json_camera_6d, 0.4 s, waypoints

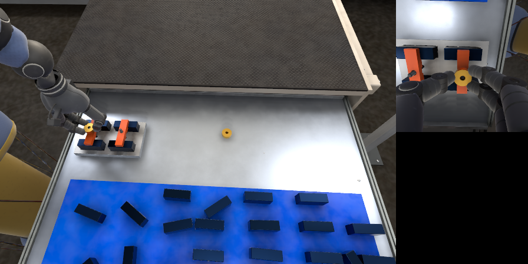R -332 -17 699, 3 49 87, -100 -7 7, 20, tips 0 -23 176, 15 19 177, -15 19 177. Base. Camera 670, -3 -50 -86
{"arm": {"position": [-0.332, -0.017, 0.699], "rotation": [-0.094, 0.867, -0.490, -0.995, -0.068, 0.071], "gripper": 0.020, "thumb": [0.000, -0.023, 0.176], "index": [0.015, 0.019, 0.177], "middle": [-0.015, 0.019, 0.177]}, "base": [0.000, 0.000, 0.000]}

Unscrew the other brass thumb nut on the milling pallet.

{"arm": {"position": [-0.334, -0.017, 0.699], "rotation": [0.631, 0.667, -0.397, -0.776, 0.559, -0.293], "gripper": 0.005, "thumb": [0.000, -0.003, 0.168], "index": [0.015, 0.007, 0.173], "middle": [-0.015, 0.007, 0.174]}, "base": [0.000, 0.000, 0.000]}
